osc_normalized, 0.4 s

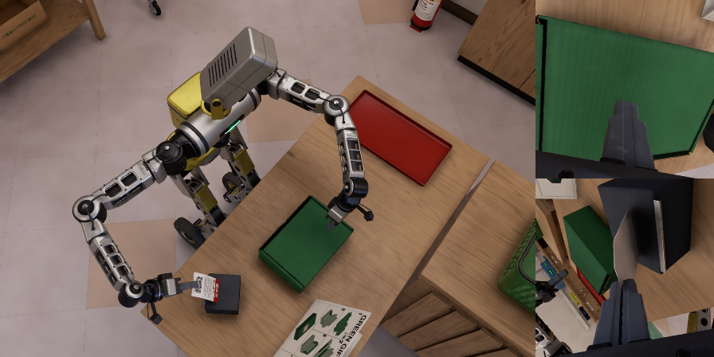R 365 -447 958, 40 72 -56, -46 -37 -81, 0. L 564 7 947, 0 -37 -93, -1 -93 37, 0. Base. Camera 724 -606 2448, -26 36 -90, 75 66 5

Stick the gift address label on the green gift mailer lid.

[-0.024, -0.018, 0.146, -0.181, 0.212, 0.001, 1.00, 0.000, 0.000, 0.000, 0.000, 0.000, 0.000, 1.00, 0.000, 0.000, 0.000]
